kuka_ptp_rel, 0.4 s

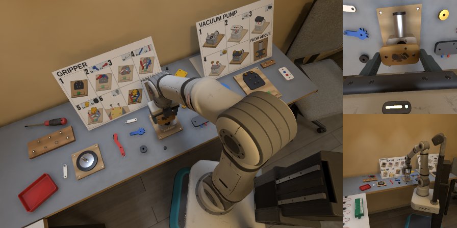R joints 47 1 130 0 49 10, 300 -255 911, 0 0 -100, -84 -55 0, 81. Torso joints 380. Base. Camera 196 114 1651, 10 -46 -88, -99 -14 -3

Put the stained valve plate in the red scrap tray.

PTP_REL {A1 -11.56, A2 1.34, A3 -3.04, A4 -0.28, A5 1.66, A6 10.00}
GRIP(72.4)
